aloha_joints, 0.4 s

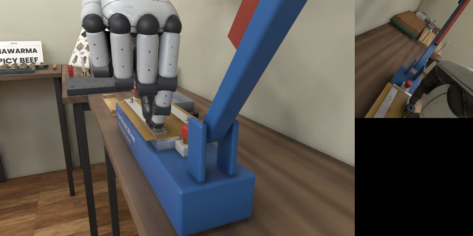R joints 4 -3 99 -68 99 62, 517 -166 102, 2 0 -100, -2 -100 0, 6, tips 21 48 176, 23 85 178, 10 64 89, -14 61 79, -31 60 72. Torso joints 204. Base. Camera 411 -507 205, 37 88 -31, 92 -39 0
[0.073, -0.047, 1.729, -1.180, 1.726, 1.082, 0.04, 0.021, 0.048, 0.176, 0.023, 0.085, 0.178, 0.010, 0.064, 0.089, -0.014, 0.061, 0.079, -0.031, 0.060, 0.072, 0.204, 0.000, 0.000, 0.000]

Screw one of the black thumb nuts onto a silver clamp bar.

[0.064, 0.028, 1.647, -1.250, 1.900, 1.124, 0.00, 0.022, 0.054, 0.174, 0.024, 0.076, 0.175, 0.009, 0.064, 0.089, -0.015, 0.061, 0.079, -0.030, 0.059, 0.073, 0.204, 0.000, 0.000, 0.000]
